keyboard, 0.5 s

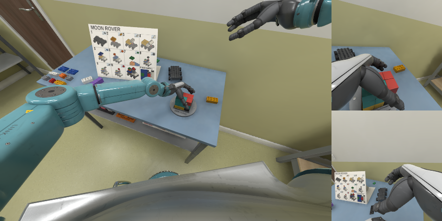R 208 147 395, -77 60 20, 25 0 97, 68, tips 15 5 125, 21 88 126, 4 88 126. L 122 437 361, 71 64 -30, -37 -3 -93, 96, tips 15 11 124, 21 -104 125, 4 -105 126. Base. Camera 527, 0 83 55, 100 0 0

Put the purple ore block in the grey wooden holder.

R> x1 L> a7 r18 w2
